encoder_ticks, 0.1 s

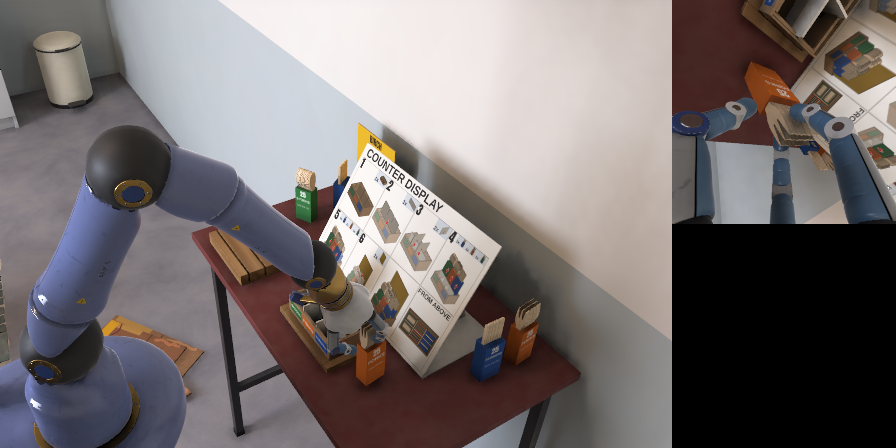R joints 52 21 26 124 8 11 -31, 499 -189 941, 46 -5 -89, 88 -9 46, 33, tips 0 -39 147, 16 6 150, -17 6 150. Torso joints 536. Base. Camera -109 -731 1812, 55 57 -61, 72 -69 1
2634,2289,2343,3459,2137,2176,1701,33,0,-39,147,16,6,150,-17,6,150,536,0,0,2048

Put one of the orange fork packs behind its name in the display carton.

2642,2268,2351,3451,2142,2204,1701,18,0,-39,147,4,4,145,-4,4,145,536,0,0,2048
